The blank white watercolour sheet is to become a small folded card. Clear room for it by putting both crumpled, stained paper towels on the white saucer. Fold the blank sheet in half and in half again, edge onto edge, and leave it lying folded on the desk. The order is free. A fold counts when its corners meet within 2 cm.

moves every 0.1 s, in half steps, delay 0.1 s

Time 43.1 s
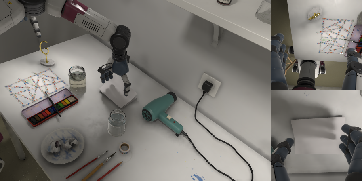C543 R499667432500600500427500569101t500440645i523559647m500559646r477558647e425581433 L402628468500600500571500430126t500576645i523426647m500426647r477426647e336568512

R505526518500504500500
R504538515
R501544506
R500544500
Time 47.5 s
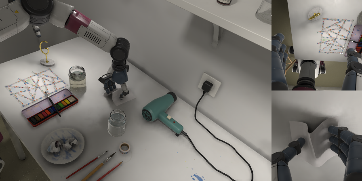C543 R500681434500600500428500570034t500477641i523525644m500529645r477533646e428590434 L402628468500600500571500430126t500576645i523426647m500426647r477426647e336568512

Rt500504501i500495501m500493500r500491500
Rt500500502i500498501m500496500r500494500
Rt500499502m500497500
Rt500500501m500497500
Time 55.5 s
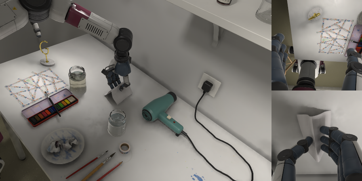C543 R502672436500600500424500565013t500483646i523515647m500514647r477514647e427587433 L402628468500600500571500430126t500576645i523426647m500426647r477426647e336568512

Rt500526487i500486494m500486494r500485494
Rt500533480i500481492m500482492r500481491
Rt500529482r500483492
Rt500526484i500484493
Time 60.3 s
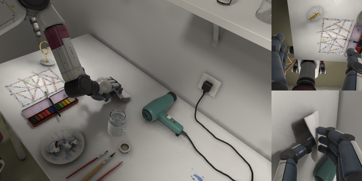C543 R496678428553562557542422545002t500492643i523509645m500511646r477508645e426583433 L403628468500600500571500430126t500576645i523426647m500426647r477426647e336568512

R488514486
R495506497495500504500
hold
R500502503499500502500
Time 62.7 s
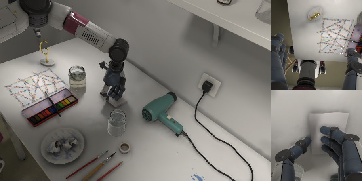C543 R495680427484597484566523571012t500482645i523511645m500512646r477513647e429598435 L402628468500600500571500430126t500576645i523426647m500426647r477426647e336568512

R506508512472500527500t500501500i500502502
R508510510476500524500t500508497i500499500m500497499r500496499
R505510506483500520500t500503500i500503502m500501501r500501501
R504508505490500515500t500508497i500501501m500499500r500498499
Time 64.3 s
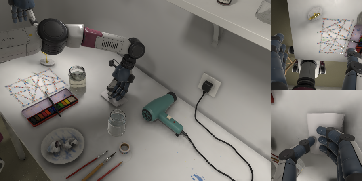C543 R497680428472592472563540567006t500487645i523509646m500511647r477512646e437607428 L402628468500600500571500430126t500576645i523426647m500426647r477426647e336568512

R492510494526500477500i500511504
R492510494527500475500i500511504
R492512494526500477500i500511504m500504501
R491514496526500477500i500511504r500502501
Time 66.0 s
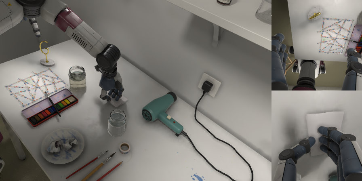C543 R495681426509599510568487572006t500488644i523512646m500512647r477513647e423586437 L402628468500600500571500430126t500576645i523426647m500426647r477426647e336568512

R502540504
R500540503502500501500t500495503r500497499
Rt500499501i500502501m500499500
Rt500505498i500497499m500496499r500494498
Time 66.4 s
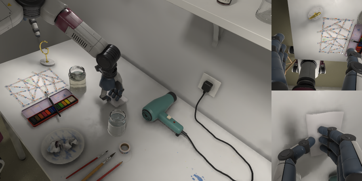C543 R495681426509599511568486572006t500488644i523512646m500512646r477513647e423586436 L402628468500600500571500430126t500576645i523426647m500426647r477426647e336569512

Rt500511496i500493498m500493498r500492497
R501538506t500515494i500491497m500491496r500489496
R503506502t500522489i500487496m500487495r500485494
R502508504t500527485i500485494m500485493r500483492
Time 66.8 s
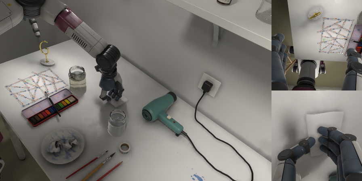C543 R495680426508599511568487572000t500496640i523507644m500506644r477504644e423585437 L402628468500600500571500430126t500576645i523426647m500426647r477426647e336569512

Rr500487494
R494508501t500518489i500488496m500488495r500492497
Rm500486494r500496499
Rt500515491m500483494r500498500
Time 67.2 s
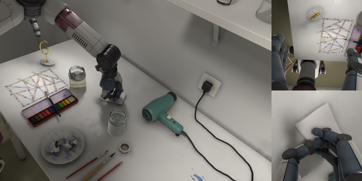C543 R495681427509599511568486572000t500501638i523499641m500510645r477495640e422585437 L402628468500600500571500430126t500576645i523426647m500426647r477426647e336568512

Rt500492507i500511505m500497501r500508507
Rr500508507
Rt500495505m500496500r500505505
Rt500498504m500494500r500501503
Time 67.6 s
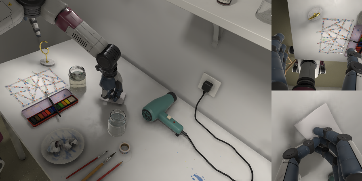C543 R495680427509599511568486572000t500498642i523505644m500511647r477499645e422585437 L402628468500600500571500430126t500576645i523426647m500426647r477426647e336568512

R502502501500500500500t500499503r500501502 L502502501
Rt500500502m500493499
Rm500491499
Rm500490498
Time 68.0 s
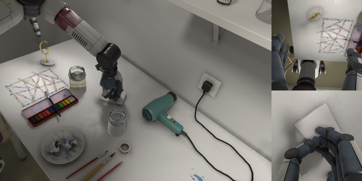C543 R496679427510599511568486572000t500497645i523509646m500509649r477499646e422585437 L402628468500600500571500430126t500576645i523426647m500426647r477426647e336568512

Rt500505498i500498500m500492496r500497499
Rt500517491i500491497m500485493r500491496
R499512502t500526482i500486494m500479489r500486492
R499518502t500528480i500486493m500477488r500487492
R499520502t500525482r500492495
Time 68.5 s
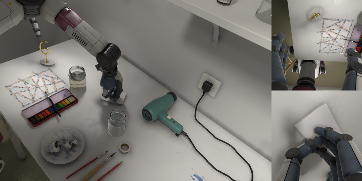C543 R496680427510599511568486572000t500504641i523499642m500512649r477488640e422585437 L402628468500600500571500430126t500576645i523426647m500426647r477426647e336568512

R500522503t500522484i500494497
R500528503t500520485i500498499r500499500
R500530503
R500532503r500501500 L504502501
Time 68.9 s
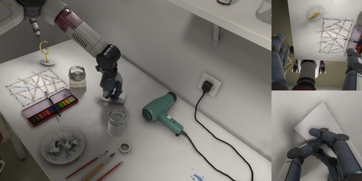C543 R496681427510599511568485572000t500506640i523495640m500514648r477485638e423586437 L402627468500600500571500430126t500576645i523426647m500426647r477426647e336568512

hold
Rt500520485
Rm500474490
hold
hold
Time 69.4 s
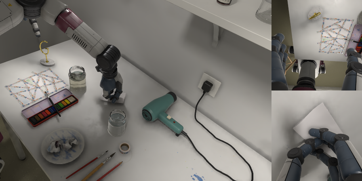C543 R496681427511599511568485572000t500505641i523494639m500513648r477485638e423586437 L402628468500600500571500430126t500576645i523426647m500426647r477426647e336568512

hold
hold
hold
hold
hold
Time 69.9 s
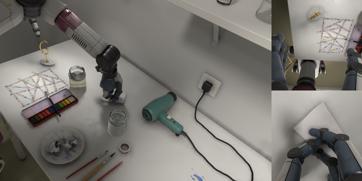C543 R496681427511599511568485572000t500506640i523495639m500514648r477485638e423586437 L402628468500600500571500430126t500576645i523426647m500426647r477426647e336568512

hold
hold
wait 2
L504502501
hold
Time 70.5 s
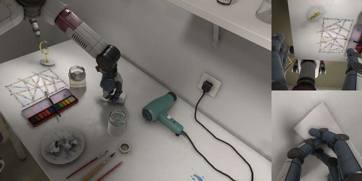C543 R496681427511599511568485572000t500505641i523495639m500514648r477485638e423586437 L402627468500600500571500430126t500576645i523426647m500426647r477426647e336568512

hold
hold
hold
hold
hold
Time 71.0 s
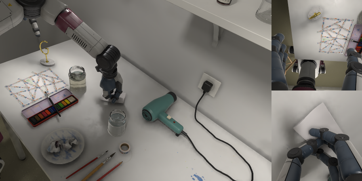C543 R496681427511599511568485572000t500506640i523495639m500514648r477485638e423586437 L402627468500600500571500430126t500576645i523426647m500426647r477426647e336568512

hold
hold
hold
hold
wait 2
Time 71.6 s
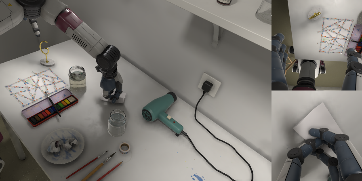C543 R496681427511599511568485572000t500506641i523495639m500514648r477485638e423586437 L402627468500600500571500430126t500576645i523426647m500426647r477426647e336568512

hold
hold
hold
hold
hold
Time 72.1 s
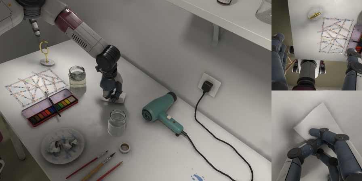C543 R496681427511599511568485572000t500505641i523495639m500514648r477485638e423586437 L402627468500600500571500430126t500576645i523426647m500426647r477426647e336568512

hold
hold
R502500501t500519486i500500501m500475490r500501501
R500492500t500508494i500510504m500486495r500513505
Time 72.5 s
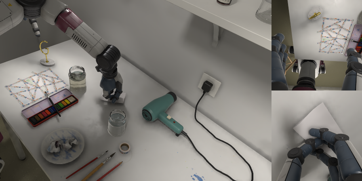C543 R496680427510599511568485572000t500506641i523495640m500514648r477485638e422585437 L402628468500600500571500430126t500576645i523426647m500426647r477426647e336568512

R500482500498496503500t500480504i500522506m500505498r500534509
R497464498497490505500t500465505i500536506m500514498r500538507
R498452499491476509500t500464504i500533504m500515498r500536504
R502450501484462513500t500473501i500528501m500517499
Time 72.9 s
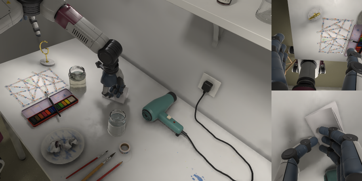C543 R496671426505600507559491580032t500477646i523529647m500526647r477525647e421582436 L402627468500600500571500430126t500576645i523426647m500426647r477426647e336568512

R504460508485452511500t500485499i500510500m500509500
R506474512490448508500t500492499i500501500
R505488513494450505500
R505494513496458502500t500498500
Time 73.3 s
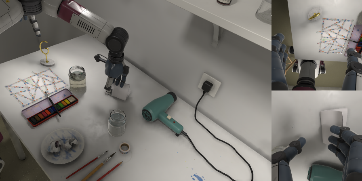C543 R497666428499600501531500595049t500466645i523534646m500533647r477533647e422582435 L402627468500600500571500430126t500576645i523426647m500426647r477426647e336568512

R503500510499476502500
R500502503
hold
R500504500500500500500
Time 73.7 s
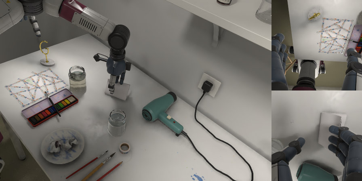C543 R497665429499600500521500598050t500466645i523533647m500533647r477533647e423582435 L402627468500600500571500430126t500576645i523426647m500426647r477426647e336568512

hold
R494506505500506500500t500508500i500492500m500491500r500491500
R484510513498516499500t500503500i500498500m500498500r500498500e485498511
R478516521500520497500t500514497i500493499m500493499r500493499
R483520525500518497500t500505500i500495500m500495500r500494500
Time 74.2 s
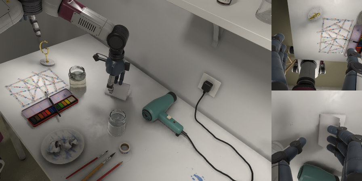C543 R495666431499600500527501596042t500469645i523530647m500529647r477528647e420581437 L402628468500600500571500430126t500576645i523426647m500426647r477426647e336568512

R491528523500512500500t500504500r500495500
R501532523t500502501i500496500m500496500r500496500
R507536525500502500500t500505499r500497499
R508536523t500517494i500491497m500491497r500491497
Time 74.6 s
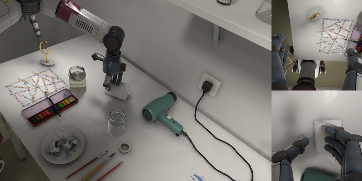C543 R494672436500600500534500594031t500475644i523524646m500524647r477523647e420586439 L402628468500600500571500430126t500576645i523426647m500426647r477426647e336568512

R506534519t500503500i500498500m500498500r500498500
R505532513t500510497i500494499m500493499r500494499
R503524507t500492503i500503502m500504502r500504502
R500514503i500503502r500504502
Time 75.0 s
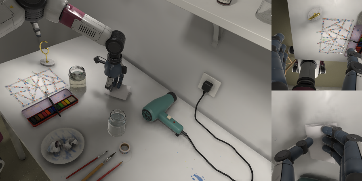C543 R495678439500600500535500594016t500484642i523519645m500518645r477518645e421591439 L402628468500600500571500430126t500576645i523426647m500426647r477426647e336568512

Ri500505502m500506502r500506502
Rr500505501
Rm500501500
hold
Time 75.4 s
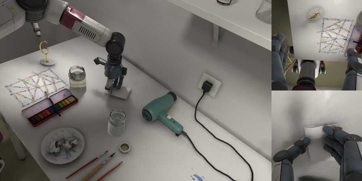C543 R495679440500600500535500594029t500477645i523523647m500523647r477523647e421591439 L402628468500600500571500430126t500576645i523426647m500426647r477426647e336568512

Rt500500501i500499500m500498499r500501500
R500502500506500499500t500503499i500498499m500497499r500498499
R501504498513500495500t500510497i500493498m500493498r500494498
R501504498520500492500t500505498i500497499m500498499r500498499
R500506497523500492500t500510497i500494499m500495499r500495499
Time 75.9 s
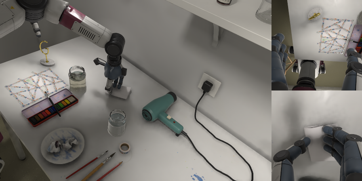C543 R495679440503600508535491593020t500481643i523519646m500519646r477520645e421588438 L402628468500600500571500430126t500576645i523426647m500426647r477426647e336568512

R500506497526500491500t500497502i500501501m500501501r500501501
R499508494526500491500t500496502
R500508497519500494500t500494503i500503501m500502501r500501502
R500512500t500493503m500502501
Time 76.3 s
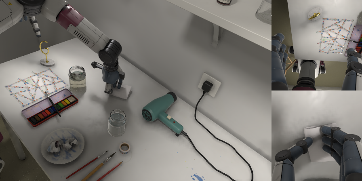C543 R495679439509597524534474591019t500482643i523519646m500519646r477519646e423581435 L402628468500600500571500430126t500576645i523426647m500426647r477426647e336568512

Rt500492503
Rr500501501
Rt500491503i500502501
Rt500490503m500500499r500502500
Rt500489504
R500514503t500488504
R500520503t500487503r500502500
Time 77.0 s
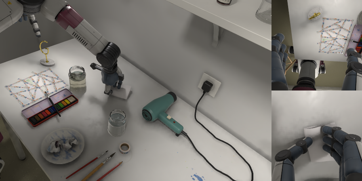C543 R495679439510596526534473590021t500482644i523520647m500520646r477520647e423581434 L402628468500600500571500430126t500576645i523426647m500426647r477426647e336568512

R502526504t500487503
R502530504t500486504i500501500m500500501
R503532507
R503534507t500485504
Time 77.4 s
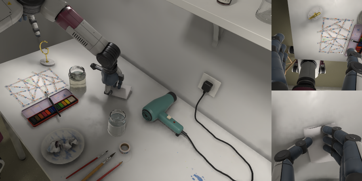C543 R495680439510596525534473590021t500482643i523521647m500521647r477520647e424582435 L402628467500600500571500430126t500576645i523426647m500426647r477426647e336568512

R503536507t500484505
R503536507t500483505i500500499
Rt500482506i500499499
Rt500481506
Rt500480506
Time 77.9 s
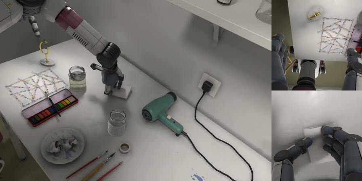C543 R495680439510596524534474590020t500482642i523521646m500520647r477521647e424583435 L402628467500600500571500430126t500576645i523426647m500426647r477426647e336569512

R506506502500500500500t500479506i500499500
R505504503499498502500t500479507i500498500
R501508506495498504500t500496502m500497499r500498499
R499502504487498508500t500508498i500497500m500496499r500496499
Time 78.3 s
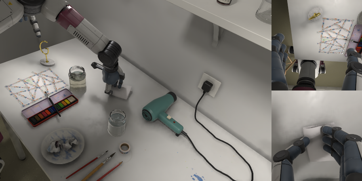C543 R496679440508597522534476591029t500473647i523520646m500519647r477521647e423583436 L402628468500600500571500430126t500576645i523426647m500426647r477426647e336569512

R499490504475498512500t500514495i500497499m500495498r500495498
R500476500470500511500t500511496m500496499r500496499
R496468492474500509500t500505499r500498500
R494466484484500506500t500495502i500503501m500504501r500504502
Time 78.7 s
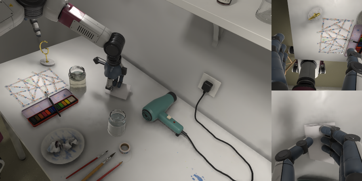C543 R495675439501600505534495594013t500484643i523517645m500515645r477516645e421587438 L402627468500600500571500430126t500576645i523426647m500426647r477426647e336568512

R493468478
R502468477r500503501
R517468475
R533480477
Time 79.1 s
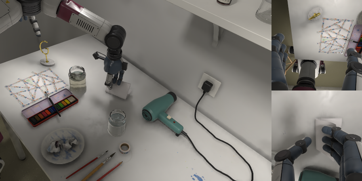C543 R497666434500600502534498594023t500479645i523520646m500519646r477520647e421583437 L402627468500600500571500430126t500576645i523426647m500426647r477426647e336568512

R545496478
R544504482
R536506486
R523504492
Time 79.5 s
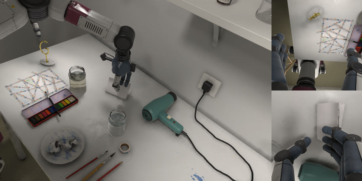C543 R505666431500600502534499594023t500479645i523520646m500519646r477520647e428586432 L402628468500600500571500430126t500576645i523426647m500426647r477426647e336568512

R510504497
hold
hold
R500502500
hold
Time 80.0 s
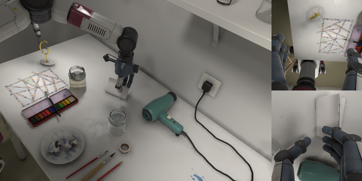C543 R506666430500600502534498594023t500479645i523520646m500519646r477520647e429587431 L402628468500600500571500430126t500576645i523426647m500426647r477426647e336568512

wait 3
R504516508497506500500
R509530516496512499500
R511536520
R511534522
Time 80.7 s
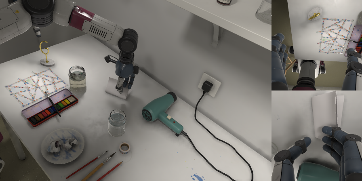C543 R507671433500600500539500592023t500479645i523520646m500519646r477520647e431591432 L403628468500600500571500430126t500576645i523426647m500426647r477426647e336568512

R510534521506500499500
R506536516511500495500
R503532507520500492500e502486494
R499524502528500488500
